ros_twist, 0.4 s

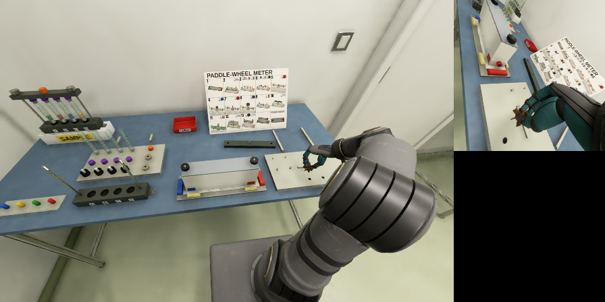R 359 -196 113, 0 0 -100, 85 53 0, 5, tips 13 30 104, 20 48 105, 5 47 105. Base. Head -7 47. Camera 18 149 596, 68 -8 -73, -12 -99 0

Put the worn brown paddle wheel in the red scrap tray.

twist: {linear: {x: 0.079, y: 0.090, z: 0.000}, angular: {x: -0.01, y: -0.02, z: -0.06}}
gripper: {position: 0.000}
thumb: {thumb_x: 0.000, thumb_y: 0.000, thumb_z: 0.000}
index: {index_x: 0.000, index_y: 0.000, index_z: 0.000}
middle: {middle_x: 0.000, middle_y: 0.000, middle_z: 0.000}
cmd_vel: {linear: {x: 0.000, y: 0.000}, angular: {z: 0.000}}
head: {pan: 0.00, tilt: 0.00}
